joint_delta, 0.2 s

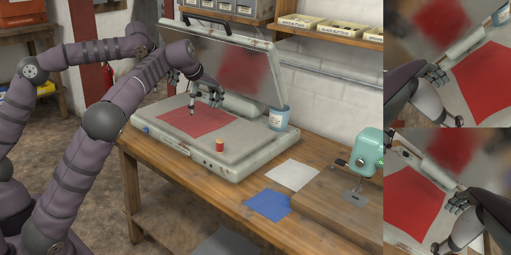R joints -2 23 27 77 -48 61 35, 682 -163 961, -1 0 -100, 100 -2 -1, 79, tips 15 -5 140, 21 90 141, 4 90 140, -12 90 136, -28 93 121. L joints -25 33 7 64 -41 62 34, 707 67 967, 0 0 -100, -100 2 0, 80, tips 15 6 139, 21 -89 141, 4 -89 141, -12 -90 136, -27 -93 121. Torso joints 243. Camera -120 -931 1498, 61 62 -49, 71 -70 0

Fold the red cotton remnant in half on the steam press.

R475568490444467495515501t500500500i500500500m500501500r500500500l500500500 L496536495490491476518501t500500500i500499500m500500500r500500500l500500500
